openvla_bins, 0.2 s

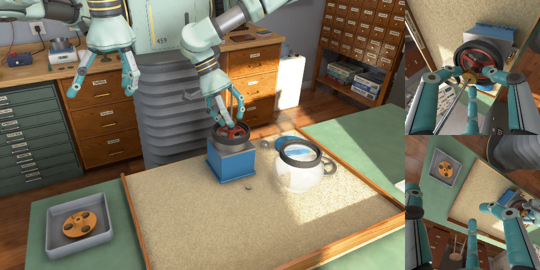R -178 -105 642, 3 84 55, 92 -24 31, 82, tips 0 -101 137, 20 12 146, -20 11 146. L 80 -45 847, 42 87 26, -73 15 66, 43, tips 0 30 147, 25 -15 146, -25 -14 146. Base. Camera 1393, -3 -84 -55

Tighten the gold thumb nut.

128 128 128 128 128 128 148 128 128 128 128 128 128 128 128 128 127 129 127 128 129 128 58 128 121 128 123 131 128 133 131 128 128 128 128
